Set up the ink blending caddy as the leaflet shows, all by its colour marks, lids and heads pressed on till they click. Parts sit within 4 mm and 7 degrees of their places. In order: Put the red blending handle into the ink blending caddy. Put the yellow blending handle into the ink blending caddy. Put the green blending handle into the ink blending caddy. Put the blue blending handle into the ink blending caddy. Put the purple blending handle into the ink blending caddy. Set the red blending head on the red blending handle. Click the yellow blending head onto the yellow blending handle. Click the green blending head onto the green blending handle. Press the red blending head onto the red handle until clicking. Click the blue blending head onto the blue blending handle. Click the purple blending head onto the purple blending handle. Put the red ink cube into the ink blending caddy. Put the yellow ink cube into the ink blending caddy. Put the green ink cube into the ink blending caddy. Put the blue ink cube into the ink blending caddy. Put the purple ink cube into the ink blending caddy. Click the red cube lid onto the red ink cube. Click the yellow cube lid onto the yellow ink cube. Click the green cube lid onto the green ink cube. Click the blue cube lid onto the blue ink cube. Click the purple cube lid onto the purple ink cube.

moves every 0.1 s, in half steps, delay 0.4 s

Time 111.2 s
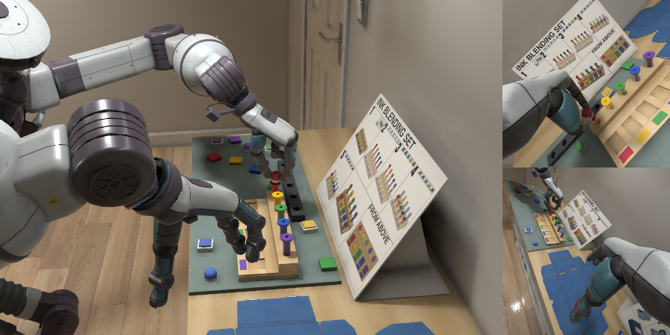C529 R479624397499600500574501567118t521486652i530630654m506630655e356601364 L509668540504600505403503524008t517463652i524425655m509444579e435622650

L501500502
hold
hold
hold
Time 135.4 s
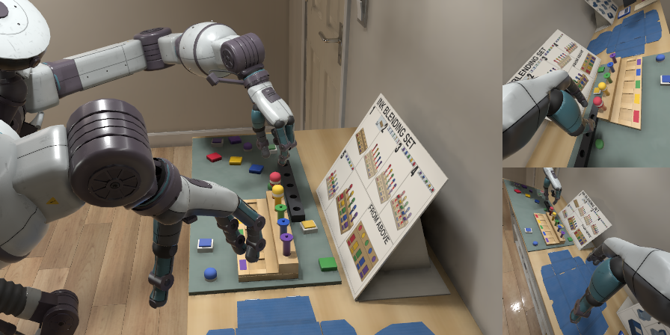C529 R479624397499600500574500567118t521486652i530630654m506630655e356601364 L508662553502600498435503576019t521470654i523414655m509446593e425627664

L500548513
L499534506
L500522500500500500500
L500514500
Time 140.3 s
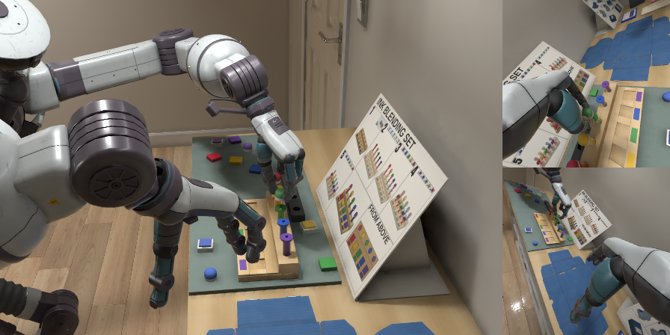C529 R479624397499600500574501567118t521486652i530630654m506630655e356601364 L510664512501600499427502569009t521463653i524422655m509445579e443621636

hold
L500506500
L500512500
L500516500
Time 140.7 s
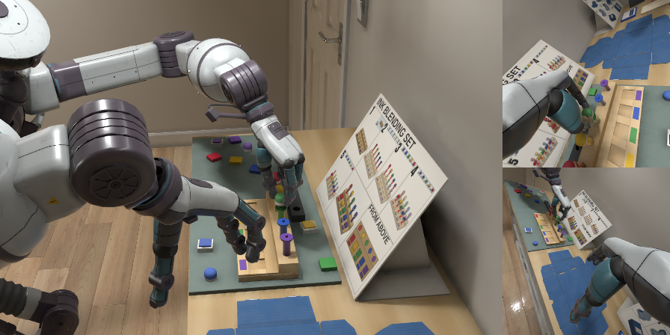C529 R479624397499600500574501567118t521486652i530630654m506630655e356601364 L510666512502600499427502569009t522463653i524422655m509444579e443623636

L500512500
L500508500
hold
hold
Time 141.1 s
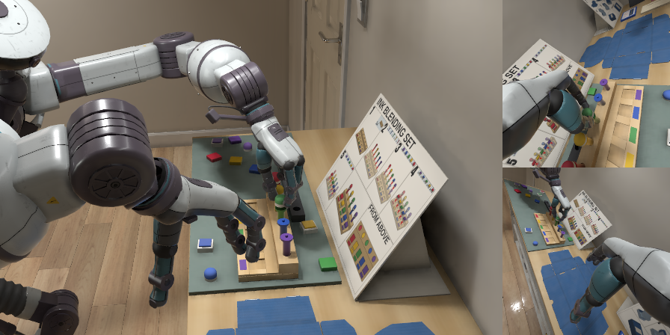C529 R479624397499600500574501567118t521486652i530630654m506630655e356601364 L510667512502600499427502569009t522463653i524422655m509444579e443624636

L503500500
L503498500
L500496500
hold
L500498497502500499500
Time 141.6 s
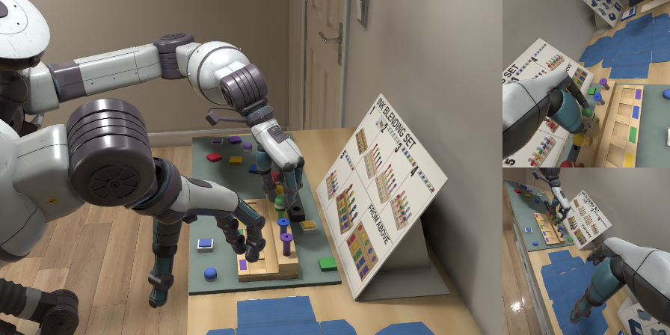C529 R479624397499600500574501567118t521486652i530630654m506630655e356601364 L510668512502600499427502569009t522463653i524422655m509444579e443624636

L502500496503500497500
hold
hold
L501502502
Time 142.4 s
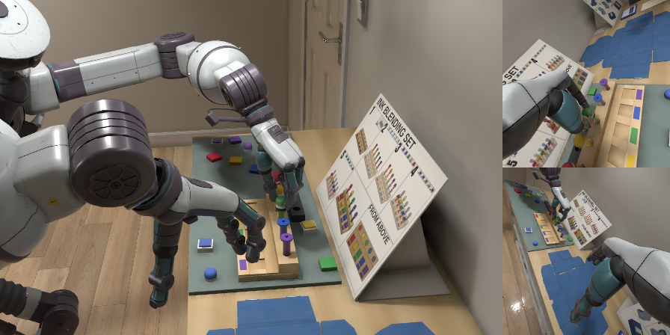C529 R479624397499600500574501567118t521486652i530630654m506630655e356601364 L510667512503600500427502569009t522463653i524422655m509444579e444624635

hold
L500506500
Lt500488497
hold
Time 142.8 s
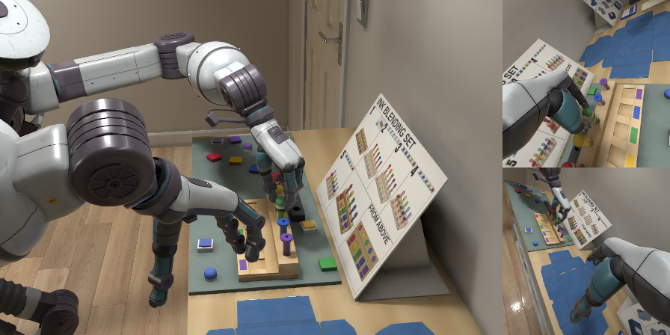C529 R478624397499600500574501567118t521486652i530630654m506630655e356601364 L510668512503600500427502569009t522463653i524422655m509444579e444624635

L500502500
L500498500
L500496500
hold
L502498499503500497500
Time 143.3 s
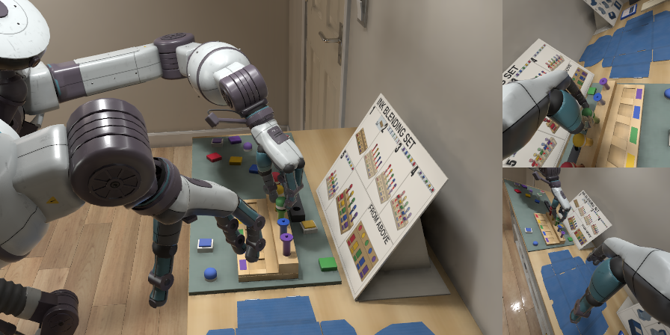C529 R479624397499600500574501567118t521486652i530630654m506630655e356601364 L510668512503600500427502569009t521463653i524422655m509444579e444624635

L503498497505500493500
L502498496505500493500
L502500499e498490501
L500502500
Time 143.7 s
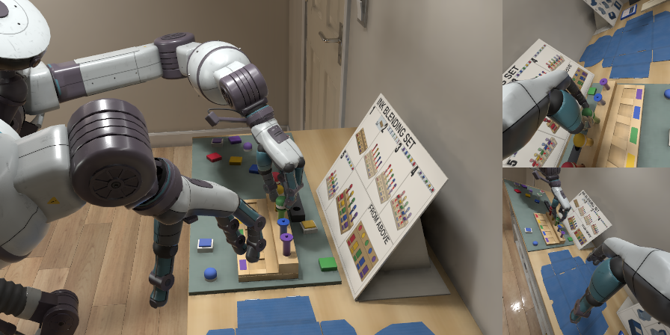C529 R479624397499600500574501567118t521486652i530630654m506630655e356601364 L510668512503600500427502569009t521463653i524422655m509444579e444624635

L501504502
L500506500
L500508500
hold
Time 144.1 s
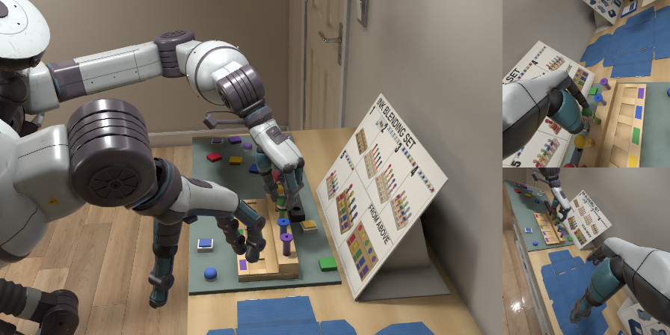C529 R479624397499600500574501567118t521486652i530630654m506630655e356601364 L511668511506600503427503569009t521463653i524422655m509444579e444622634

L500506500
hold
hold
L500506503498500501500t503482494i502518494m500500501
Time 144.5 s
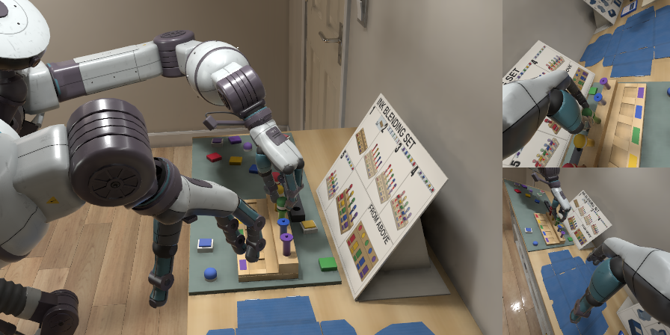C529 R479624397499600500574501567118t521486652i530630654m506630655e356601364 L510668511506600503427503569009t521463653i524422655m509444579e444622634

L500504503497502505500t504475492i504524491
L499504506495502507500t504475492i504525491
L498502504495500507500t504475492
Lm500500499
L500504500497500503500
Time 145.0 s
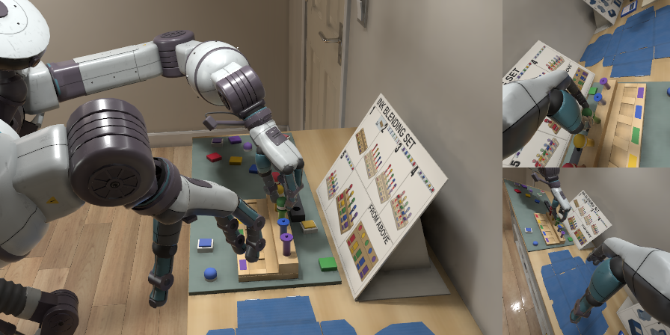C529 R479624397499600500574501567118t521486652i530630654m506630655e356601364 L510668512506600502427503569009t521462653i524422655m509444579e444622635

L500508500
L500514500
L500518500
L503520500
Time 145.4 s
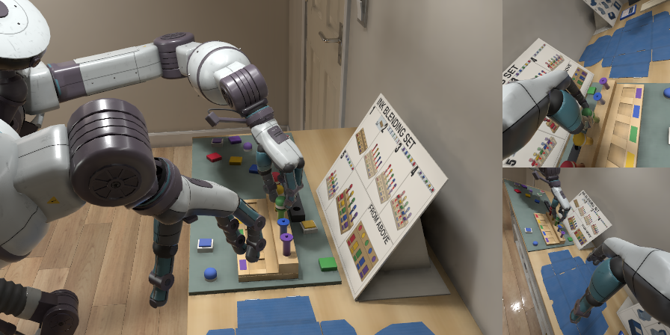C529 R479624397499600500574501567118t521486652i530630654m506630655e356601364 L510668512502600500428502569008t521462653i523423654m509444579e444624636

hold
hold
L500514500
hold
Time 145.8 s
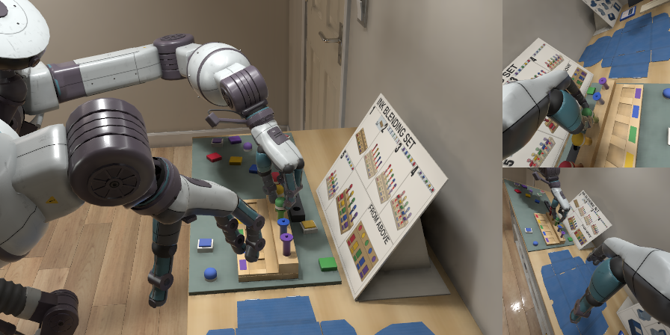C529 R478624397499600500574500567118t521486652i530630654m506630655e356601364 L510669512502600499428503569008t521462653i523423654m509444578e443625636

hold
L503514500
L503510500t504473491i505526490
L503504500i505527490
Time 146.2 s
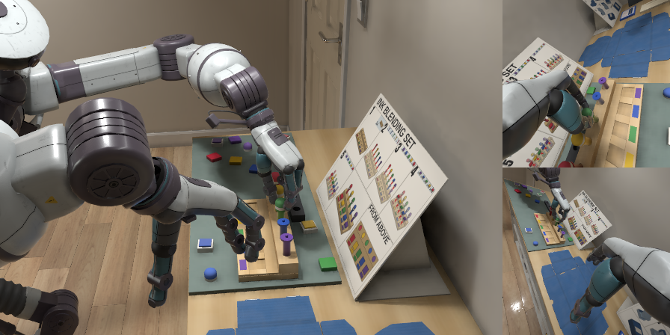C529 R478624397499600500574500567118t521486652i530630654m506630655e356601364 L510669512502600498428503569008t521462653i523423654m509444578e443625636

L503502500t502486496i502514496
Lt500501500i499500500
Li499500500
Li499499500
Lt501500500
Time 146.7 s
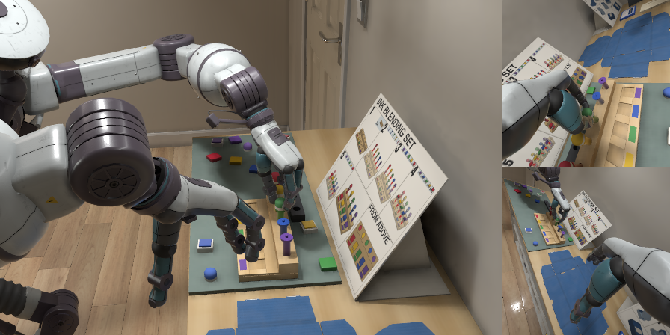C529 R478624397499600500574501567118t521486652i530630654m506630655e356601364 L510669512502600499428502569008t522462653i525423655m509444578e443625636

Lt500501500i499499500
Lt500505500i499496500m500500501
Lt500506500i499493499m500500502
Li499495500m500502509
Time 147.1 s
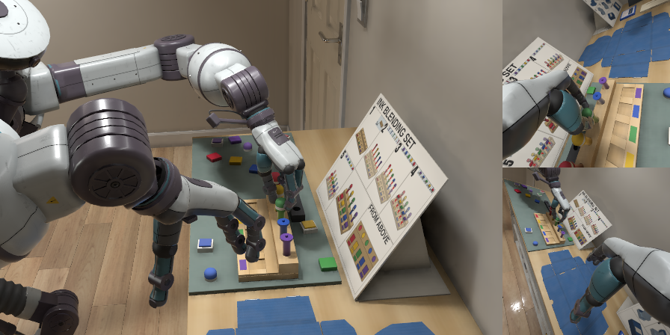C529 R479624397499600500574501567118t521486652i530630654m506630655e356601364 L510669512502600499428502569011t521464653i524421655m509444578e444625636

Lt500501500i500498500m500502509
L500492500m500501509
L500482500m500500503
L500466503m500500503e499474498
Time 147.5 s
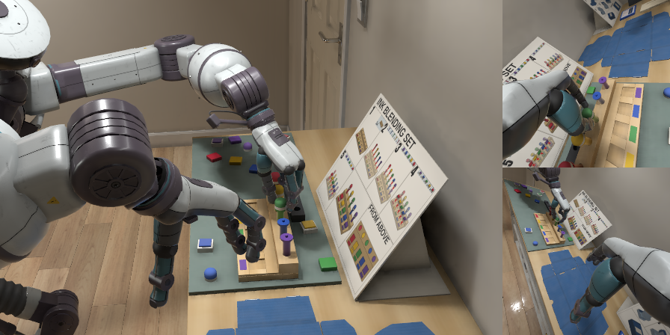C529 R479624397499600500574501567118t521486652i530630654m506630655e356601364 L510670512502600499428502569017t521468653i523417655m509444579e444626636

L498454510m500500503
L497450534
L496458566
L496472595t500497500i500503500e460492570
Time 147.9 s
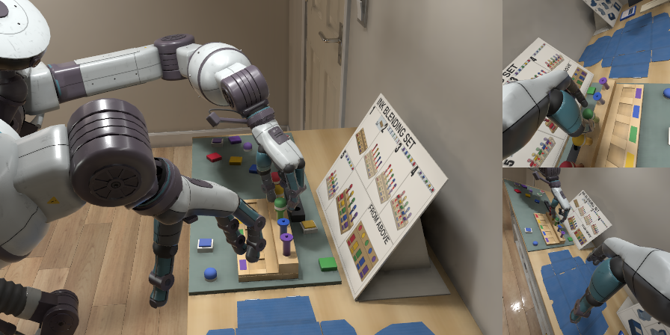C529 R479624397499600500574501567118t521486652i530630654m506630655e356601364 L510668512502600499428502569019t521470653i523414655m509446590e443625636

L494490604t500495500i500505500e455502574
L493504595t500495500i500505500e456506568
L495514572t500496500i501505500e467514548
L498520544t500496500i501505500
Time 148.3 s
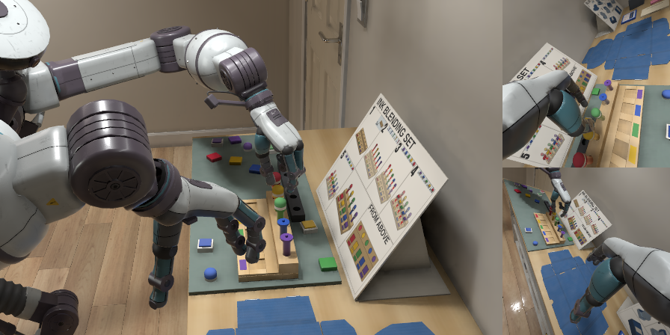C529 R479624397499600500574500567118t521486652i530630654m506630655e356601364 L509659518502600499428502569019t521469653i523414655m509446593e441620641

L500522521t500496500i501505500
L499518508t500496500i500505500
Lt500496500i500505500
L498504501t500496500i501505500
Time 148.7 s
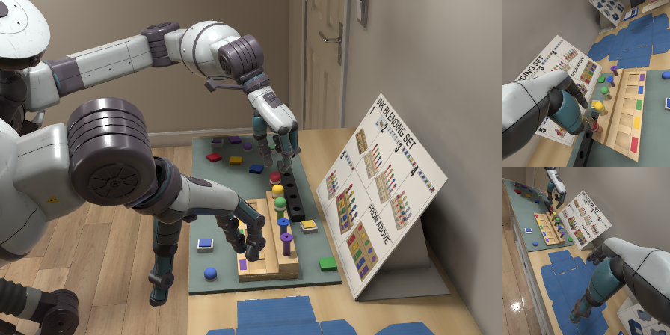C529 R479624398499600500574500567118t521486652i530630654m506630655e356601364 L508659537502600498428503569010t522464653i523420655m509446593e432621654

L500506500t500496500i501505500
L500510500t500496500i501505500
L500512500t499496500i500505500
L500512500t499495500i500505500
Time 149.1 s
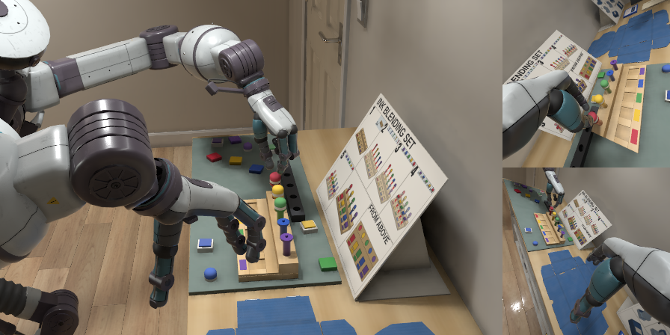C529 R479624397499600500574501567118t521486652i530630654m506630655e356601364 L508662540502600499428502569002t522459653i524426655m509446593e430624657

L501512502t500495500i500503500
L501514502t500495500
L501518502t501490496i502512496m500499499
Lt502486495i503515495m500500496
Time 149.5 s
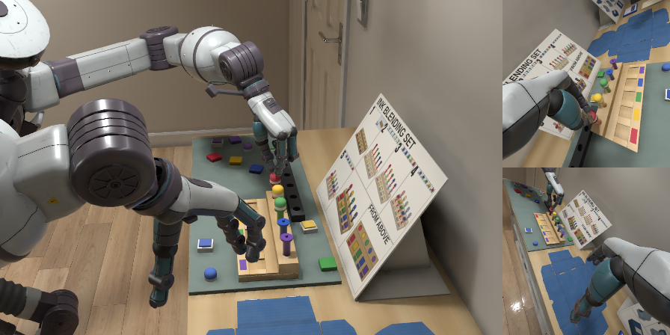C529 R479624397499600500574501567118t521486652i530630654m506630655e356601364 L508664540502600499428502569000t522454653i525432655m509446593e430625657

Lt503476491i505525490
Lt503474490i505527488m500500496
Lt503478492i504523490m500500496
L502514499t502483494i503518493m500500496
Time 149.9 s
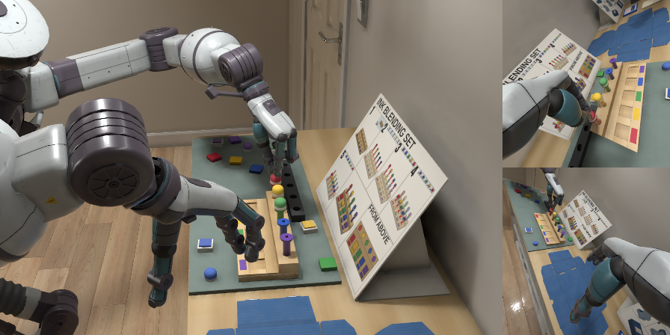C529 R478624397499600500574500567118t521486652i530630654m506630655e356601364 L508665540502600499428503569000t521451654i525434656m509446592e430626657

L502512499t502488496i502513495m500500496
L500502500t502492498i502508497m500499498
L500488500t501496499i500503499m500500502
L498470494t502492498i501507498e502478496
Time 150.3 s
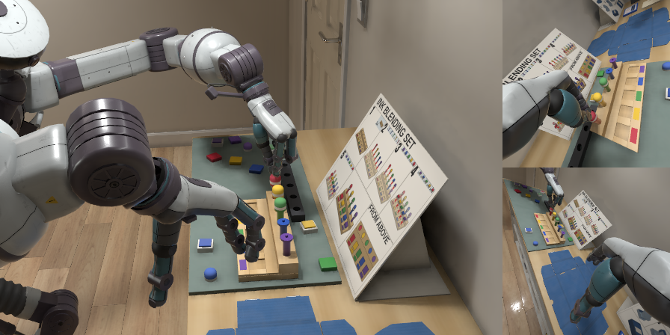C529 R478624397499600500574501567118t521486652i530630654m506630655e356601364 L508665540502600498428503569000t521450653i526437655m509446587e430626657

L490456482
L471456453t501499499i500502499m500500502
L454468424t501510500i498488501m500500505
L445482403t501516500i497480501m499500506e530468452
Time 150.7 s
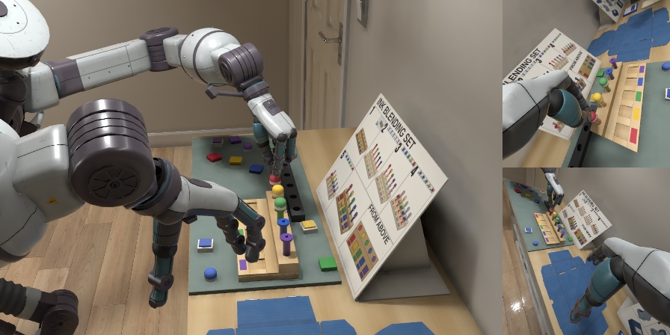C529 R479624397499600500574501567118t521486652i530630654m506630655e356601364 L508664540502600499428502569000t521451653i525435655m509445584e430625657

L441496398t500516500i497479500e533474443
L441506398t500510500i499486498e534478441
L439510399i499494499e535490436
L441518401500500500500e536492431
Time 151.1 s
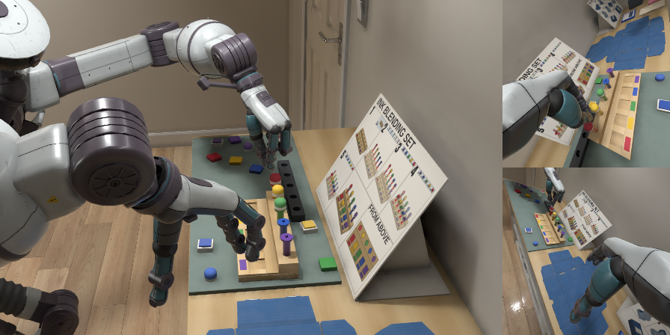C529 R479624397499600500574501567118t521486652i530630654m506630655e356601364 L503656532502600498428502569000t521454653i525436655m509446588e433620653

L439526399t500501500e536498425
L443536401e535506426
L444544406e532510429
L449560415e529518429
